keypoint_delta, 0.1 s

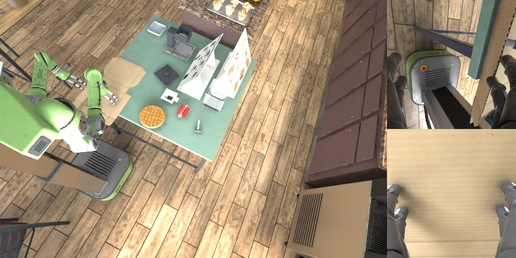R -486 1289 736, 0 100 1, -91 0 42, 126, tips 19 -75 146, 18 74 147, -18 74 147, -18 -74 147. L -688 1281 809, 50 85 -18, 80 -53 -29, 126, tips 18 74 146, 18 -74 147, -18 -74 147, -18 63 150. Base. Camera 2064, 10 92 37, 99 -11 0

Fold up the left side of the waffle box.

R500507499492501502507501495t501503501i500499500m500498500r500503501 L502503498498503501496499502t500500500r500508498 B500500500
